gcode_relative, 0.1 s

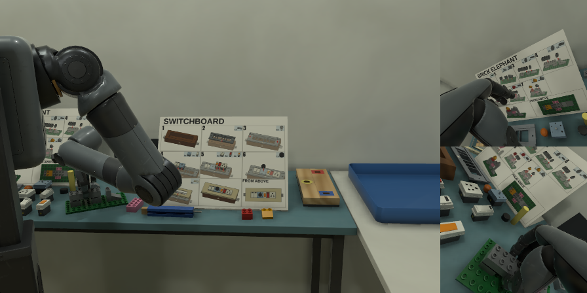R 452 -221 806, -1 0 -100, 100 1 -1, 25, tips 17 27 123, 26 69 125, 6 69 124, -14 43 56. L 603 -59 1044, 0 0 -100, -100 0 0, 96, tips 17 13 122, 29 -106 123, 6 -107 125, -18 -107 121. Base. Camera -830 -177 1286, 89 -36 -27, -38 -92 -3

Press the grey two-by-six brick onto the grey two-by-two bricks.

T1 G91 G1 X0.1 Y-0.3 Z-0.4 A0.0 B0.0 C0.0 S10.0
